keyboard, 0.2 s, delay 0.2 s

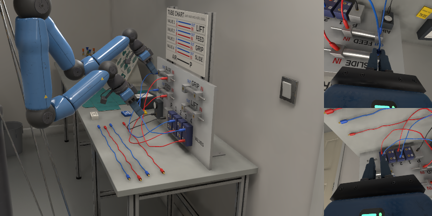R -85 507 1499, 54 82 21, -35 -1 94, 19. L -34 427 1918, 53 82 20, -35 0 94, 10. Base. Camera 734, 1 31 95, 100 -2 0

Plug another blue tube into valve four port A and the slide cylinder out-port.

L> d3 w1 x10
